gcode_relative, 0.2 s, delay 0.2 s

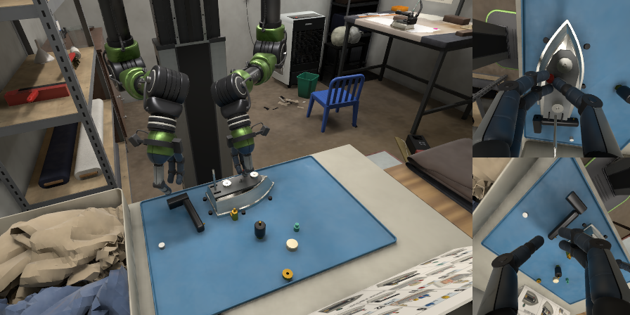R 416 -198 958, -1 -1 -100, -82 58 0, 22, tips 0 -20 146, 12 19 147, -12 19 147. L 359 15 890, -6 4 -100, 100 4 -6, 0, tips 0 11 146, 12 -11 146, -12 -3 145. Base. Camera 975 -220 1419, -76 26 -59, 36 93 -4

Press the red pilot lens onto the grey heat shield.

T2 G91 G1 X0.1 Y-0.8 Z-0.4 A0.0 B0.0 C0.0 S0.4
